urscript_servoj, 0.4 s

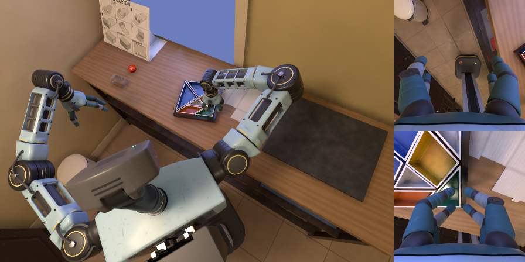R joints -42 111 23 116 -85 63 -12, 408 -348 68, 2 1 -100, -67 -74 -2, 15, tips 18 -15 131, 19 16 131, -19 16 131, -19 -15 131. L joints 97 25 -76 67 -91 109 -47, 559 149 269, 0 0 -100, 0 -100 0, 112, tips 19 66 131, 19 -66 131, -19 -66 131, -19 66 131. Torso joints 687. Base. Camera -87 -140 963, 43 -8 -90, -47 -87 -15
servoj([-0.7338, 1.9326, 0.4000, 2.0226, -1.4828, 1.1075, -0.2040]) # right
rq_move(221) # right
set_thumb([0.018, -0.015, 0.131]) # right
set_index([0.019, 0.016, 0.131]) # right
set_middle([-0.019, 0.016, 0.131]) # right
set_ring([-0.019, -0.015, 0.131]) # right
servoj([1.6957, 0.4349, -1.3188, 1.1767, -1.5819, 1.8951, -0.8160]) # left
rq_move(0) # left
set_thumb([0.019, 0.066, 0.131]) # left
set_index([0.019, -0.066, 0.131]) # left
set_middle([-0.019, -0.066, 0.131]) # left
set_ring([-0.019, 0.066, 0.131]) # left
set_torso([0.687])
set_base([0.000, 0.000, 0.0000])

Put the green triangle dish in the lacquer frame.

servoj([-0.6861, 1.9163, 0.3999, 2.0304, -1.4654, 1.1539, -0.1889]) # right
rq_move(154) # right
set_thumb([0.018, -0.033, 0.131]) # right
set_index([0.019, 0.034, 0.131]) # right
set_middle([-0.019, 0.034, 0.131]) # right
set_ring([-0.019, -0.033, 0.131]) # right
servoj([1.6957, 0.4357, -1.3187, 1.1787, -1.5818, 1.8951, -0.8150]) # left
set_base([0.000, 0.000, 0.0004])
